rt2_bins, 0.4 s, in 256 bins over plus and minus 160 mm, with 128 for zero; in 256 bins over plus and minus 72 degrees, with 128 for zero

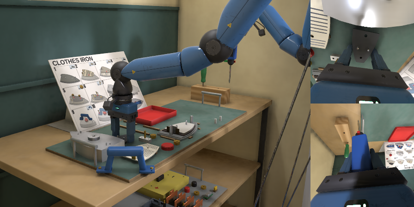R 462 -280 289, 50 8 -86, -17 99 0, 46. L 558 350 24, 0 0 -100, 100 -1 0, 58. Base. Camera -165 1154 427, 57 -78 -26, -81 -59 1

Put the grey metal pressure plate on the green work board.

0 128 128 128 128 128 128 157 128 128 128 128 128 128 61 128 128 128
